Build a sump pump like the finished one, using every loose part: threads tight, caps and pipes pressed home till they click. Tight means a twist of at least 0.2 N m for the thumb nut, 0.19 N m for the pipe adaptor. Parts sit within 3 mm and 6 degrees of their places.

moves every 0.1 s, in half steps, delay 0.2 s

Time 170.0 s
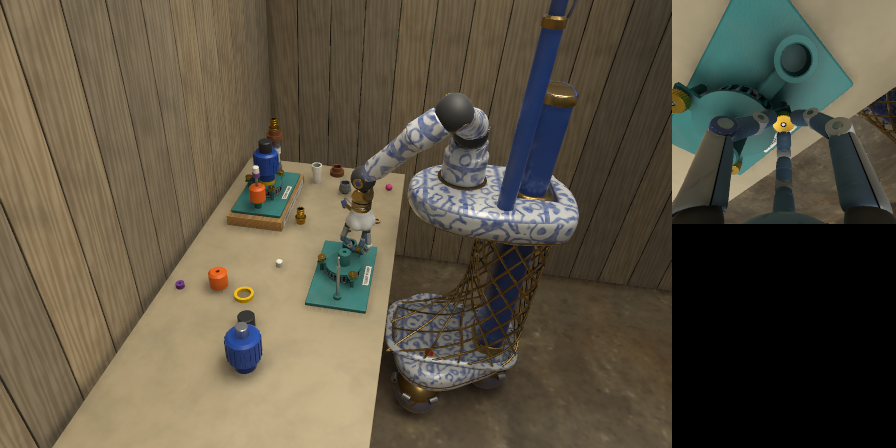C535 R524743566500600501600500505019t500482645i514509646m485509645e576621546

R500500500500486500500t500499500i501500500m500501500
R500496500499446498500t500499500i501500500m499500500e495494508
R500492500499406498500t500499500i501501500m499501500
R500490500500390500500t500498499i501501499m499501499
R500490500500386500500
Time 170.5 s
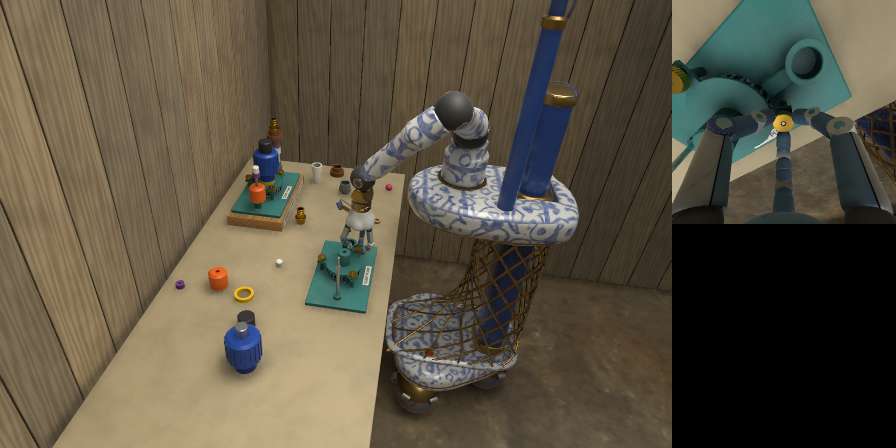C535 R524742566501600501594499533023t500480646i516510647m483509646e576620547

R500494500500386500500t500499500i503501500m499501500
R500498500500386500500t500499501m498501501
R500498500499384498500t500499501i503501500m498501501
R500498500499386498500t500498501i502501500m498501501e480482532
R498500501498386501500
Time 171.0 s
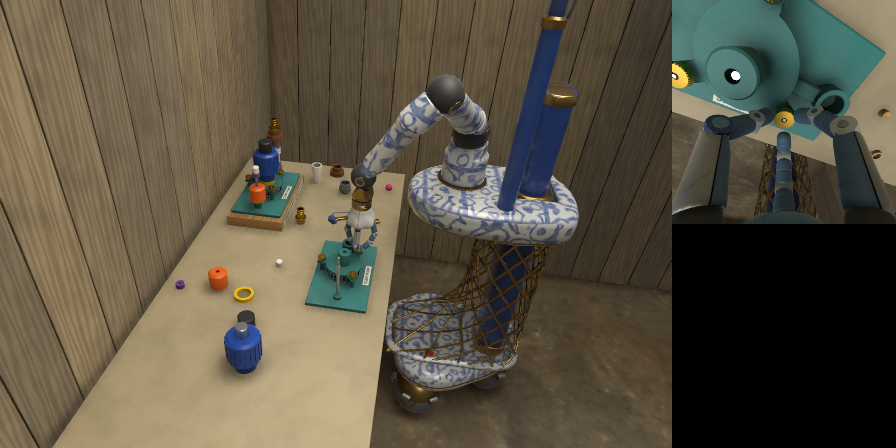C535 R524741565500600501514499599027t500478646i519511646m481511646e571612555

R500500500500386500500i501500501
R500498500499384498500
R502500499499386498500
R500500500500386500500
R500498500500386500500
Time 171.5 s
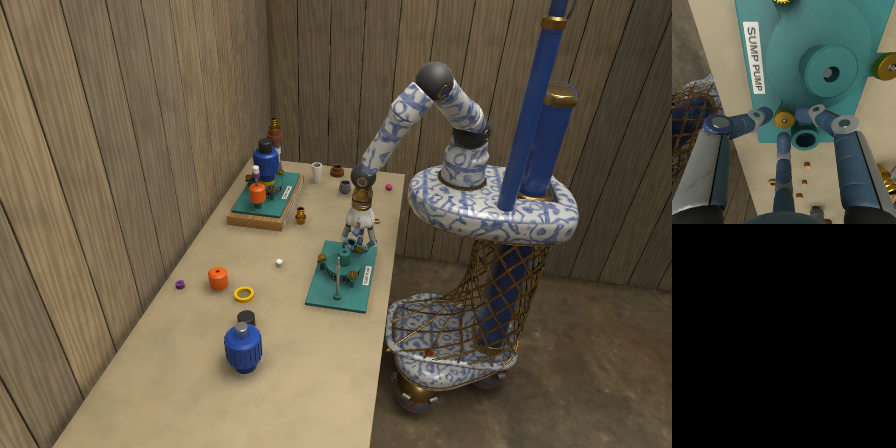C535 R523741565499600500418500557031t500477646i521512647m480511646e565608565

R501498502499388498500
R501500502499388498500e482496528
R500500500500386500500
R500500500500386500500
R500500500499386498500
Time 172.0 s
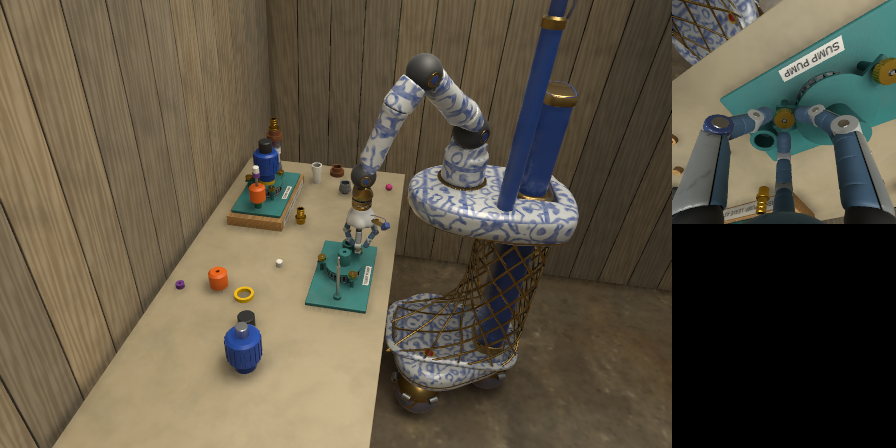C535 R524741565500600499412500453031t500477646i520511647m480511646e559605574

R500500500499386498500
R500498500500386500500
R500498500500386500500
R500500500500386500500
R500502500500386500500
